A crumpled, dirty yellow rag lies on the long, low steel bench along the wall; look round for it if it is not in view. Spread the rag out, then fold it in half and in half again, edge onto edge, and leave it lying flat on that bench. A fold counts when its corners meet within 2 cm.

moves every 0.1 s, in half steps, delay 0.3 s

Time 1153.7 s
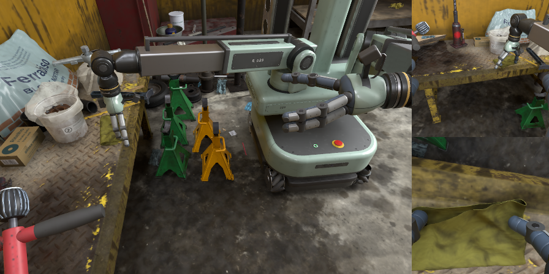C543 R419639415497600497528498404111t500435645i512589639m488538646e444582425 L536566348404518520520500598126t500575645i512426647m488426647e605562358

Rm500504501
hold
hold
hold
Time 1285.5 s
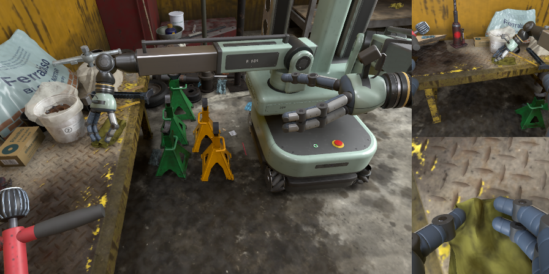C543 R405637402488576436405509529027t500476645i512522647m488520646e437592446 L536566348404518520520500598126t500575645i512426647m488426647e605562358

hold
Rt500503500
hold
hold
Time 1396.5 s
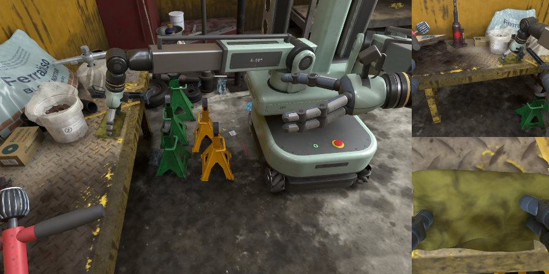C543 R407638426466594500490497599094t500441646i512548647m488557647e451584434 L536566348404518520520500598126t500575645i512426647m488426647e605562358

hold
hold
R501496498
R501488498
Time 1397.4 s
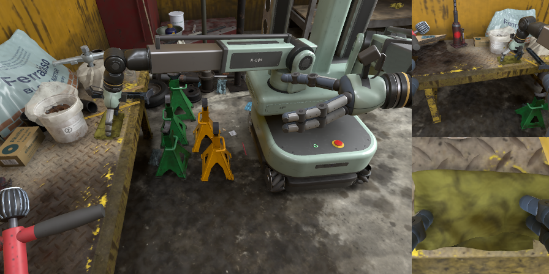C543 R406637425466594499487497599094t500441646i512548647m488556647e450583433 L536566348404518520520500598126t500575645i512426647m488426647e605562358

R504484500
hold
hold
hold
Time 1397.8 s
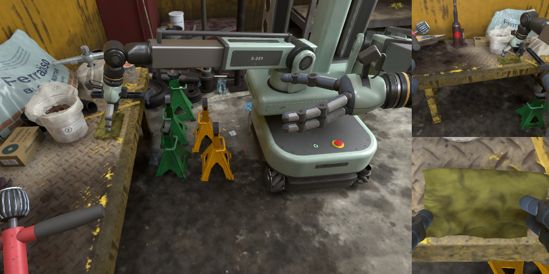C543 R408632424466594499487497599094t500441646i512548647m488556647e452579433 L536566348404518520520500598126t500575645i512426647m488426647e605562358

Rt500510500m500496500
hold
Rm500497500
hold
hold
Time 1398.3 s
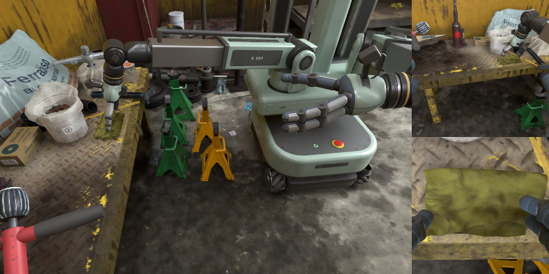C543 R408631425466594499487497599092t500443646i512548647m488555647e452578433 L536566348404518520520500598126t500575645i512426647m488426647e605562358

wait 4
R511504497497502501500
R519510495
R526514495496502500500
R526516495496502500500
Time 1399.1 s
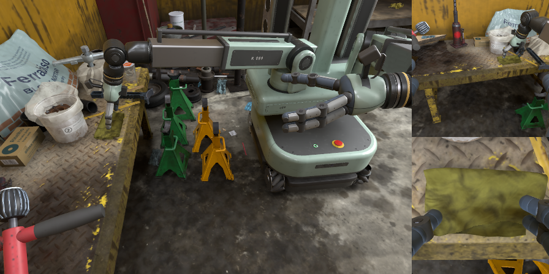C543 R408631425466594499487497599082t500451646i512548647m488553647e452578433 L536566348404518520520500598126t500575645i512426647m488426647e605562358

R520512498491502499500
R512510500486502501500
R504508505484502500500
R501506505484500500500
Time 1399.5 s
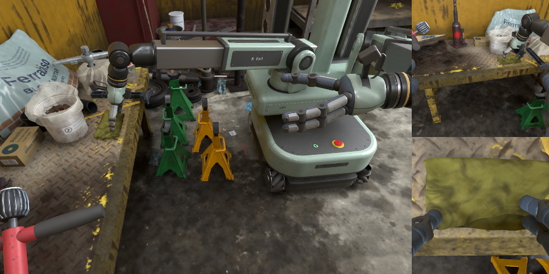C543 R411634424466594497488499599082t500451646i512548647m488553647e456580433 L536566348404518520520500598126t500575645i512426647m488426647e605562358

R500504507488500500500
R502502508490500501500
R502502508
R501502510
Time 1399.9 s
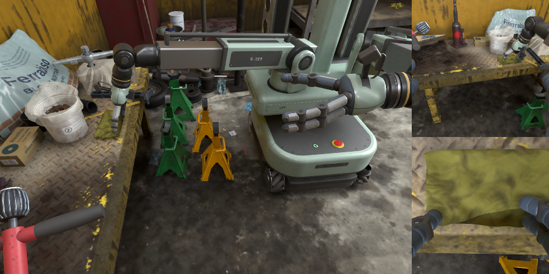C543 R413636424466594490489507599082t500451646i512548647m488553647e457582437 L536566348404518520520500598126t500575645i512426647m488426647e605562358

R500502507503500499500
R501504503509500501500
R501506498513500501500m500501500
R500506496516500500500m500502500
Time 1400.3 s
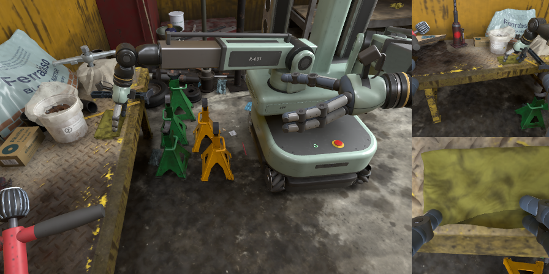C543 R413637425466593486489511599082t500451646i512548647m488552647e458583440 L536566348404518520520500598126t500575645i512426647m488426647e605562358

R500506496516500500500m500503500
R500506496514500499500m500504500
R501504498512500500500m500502500
Rm500499500
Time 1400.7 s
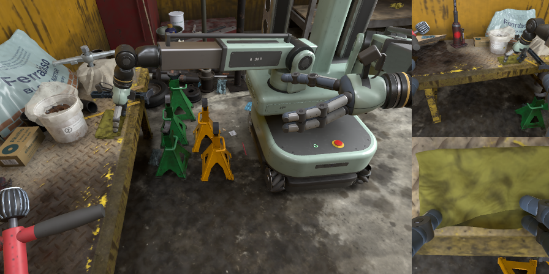C543 R413637425466594492489505599082t500451646i512548647m488552647e457584438 L536566348404518520520500598126t500575645i512426647m488426647e605562358

hold
hold
hold
Rt500494501
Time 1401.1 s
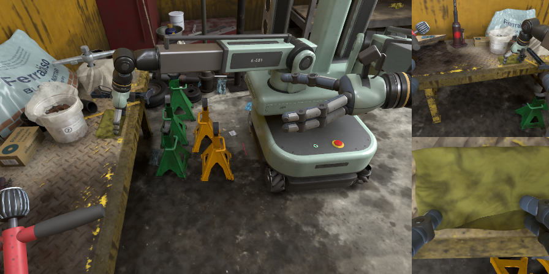C543 R413639425466594499489497599083t500451646i512548647m488554647e457584434 L536566348404518520520500598126t500575645i512426647m488426647e605562358

Rt500499502
Rt500499502
Rt500498502
hold
Rt500498502
R501500498500500500500t500496501
Rt500494501
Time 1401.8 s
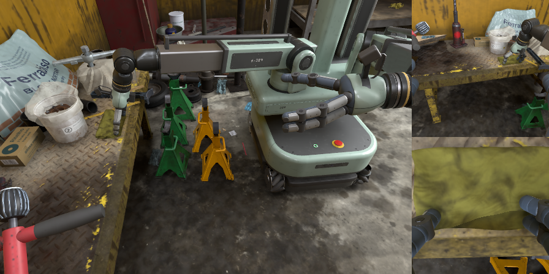C543 R413638425466594499489497599085t500449648i512548647m488553647e457584434 L536566348404518520520500598126t500575645i512426647m488426647e605562358

Rt500491499
Rt500490499
Rt500490498
Rt500491498
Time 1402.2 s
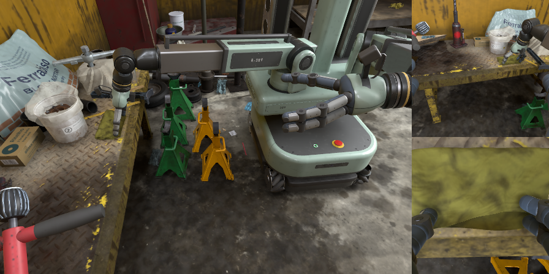C543 R413638425466594498489498599090t500443650i512548647m488553647e457584434 L536566348404518520520500598126t500575645i512426647m488426647e605562358

Rt500491498
Rt500493498
Rt500493498
hold
